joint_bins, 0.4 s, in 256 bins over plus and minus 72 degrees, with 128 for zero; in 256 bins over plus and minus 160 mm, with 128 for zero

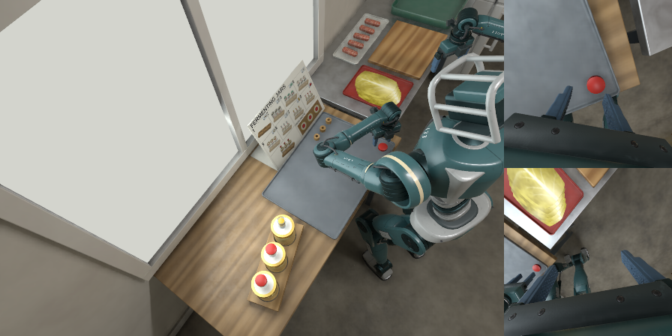R joints 100 73 -81 115 -79 105 -127, 379 -335 285, 0 0 -100, -17 -99 0, 110. L joints 63 15 -85 111 -115 97 79, 323 -7 73, 0 0 -100, -25 -97 0, 53. Torso joints 393. Base. Camera -214 710 1400, 49 -11 -87, -49 -86 -16

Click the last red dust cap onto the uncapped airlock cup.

128 128 128 128 128 128 128 255 125 123 125 122 124 125 128 123 128 128 128 128
